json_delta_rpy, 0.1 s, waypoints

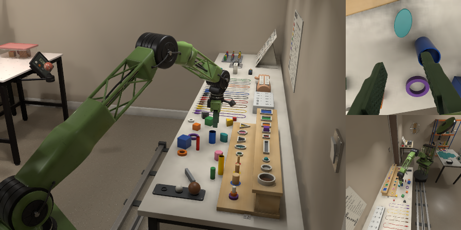R 1052 182 82, 0 0 -100, -79 -62 0, 49. Base. Camera -154 -983 826, 58 72 -38, 78 -63 0

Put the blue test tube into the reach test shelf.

{"arm": {"position": {"x": -10.2, "y": -4.7, "z": 0.0}, "rotation": {"roll": -0.1, "pitch": 0.0, "yaw": -0.6}}}
